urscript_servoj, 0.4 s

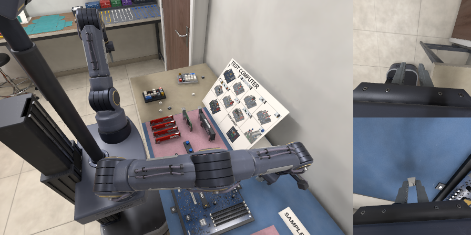R joints 17 55 12 51 -21 78 61, 606 -315 43, -9 17 -98, -91 -43 0, 18. L joints 68 16 -22 79 6 66 0, 101 679 133, 0 0 -100, 100 -1 0, 29. Torso joints 505. Base. Camera 189 -512 770, 20 64 -74, 95 -32 -2
servoj([0.2998, 0.9666, 0.2009, 0.8985, -0.3626, 1.3539, 1.0573]) # right
rq_move(214) # right
servoj([1.1839, 0.2762, -0.3835, 1.3775, 0.1041, 1.1574, -0.0009]) # left
rq_move(189) # left
set_torso([0.505])
set_base([0.000, 0.000, 0.0000])

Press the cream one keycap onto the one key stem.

servoj([0.1229, 0.8351, 0.2139, 1.0407, -0.3432, 1.3920, 1.1986]) # right
rq_move(218) # right
servoj([1.1833, 0.2758, -0.3834, 1.3778, 0.1034, 1.1574, 0.0000]) # left
